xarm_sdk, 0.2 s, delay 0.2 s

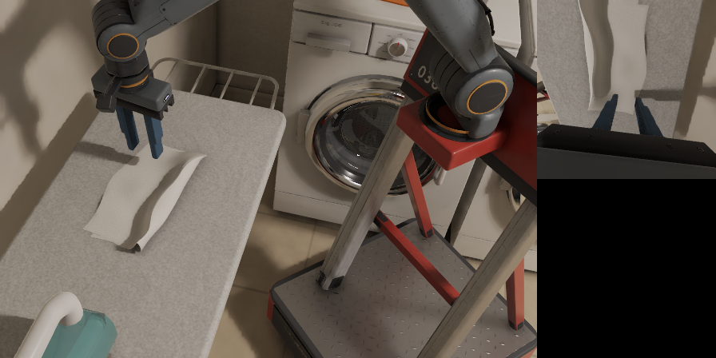R 638 -219 929, -12 -7 -99, 57 -82 -1, 40. Camera 960 637 1765, -41 -57 -71, -85 52 6
arm.set_servo_cartesian([638.1, -218.6, 929.0, -179.7, 7.8, 34.6])
arm.set_gripper_position(264)

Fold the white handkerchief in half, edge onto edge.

arm.set_servo_cartesian([628.5, -207.0, 983.3, -179.7, 7.8, 34.5])
